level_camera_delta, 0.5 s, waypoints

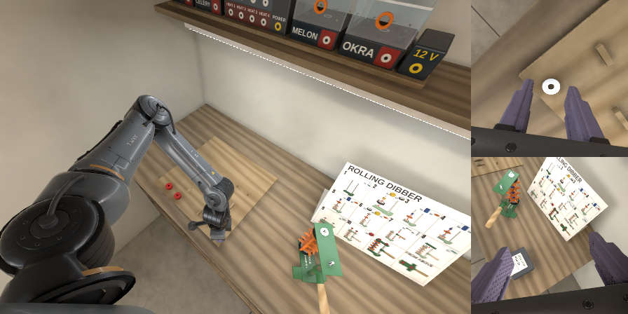R 535 288 -210, -9 69 72, 85 -32 42, 94. L -60 800 234, 0 100 0, 2 0 100, 40. Base. Camera 841, 0 79 61, 100 0 0

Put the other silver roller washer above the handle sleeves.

R500500500 L499522501 B500500500
